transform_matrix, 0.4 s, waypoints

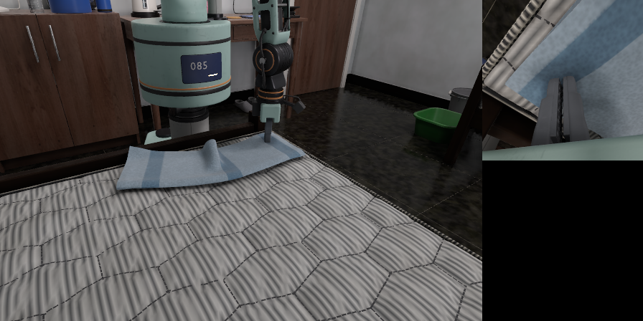R 497 31 548, 0 0 -100, 84 -54 0, 3. Camera 1078 -413 914, -74 46 -50, 52 86 2
matrix: 0.545 0.838 0.003 0.497 0.838 -0.545 -0.003 0.031 -0.001 0.004 -1.000 0.548; gripper: 0.003

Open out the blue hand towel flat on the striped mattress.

matrix: 0.545 0.838 -0.001 0.494 0.838 -0.545 -0.003 0.018 -0.003 0.001 -1.000 0.585; gripper: 0.007
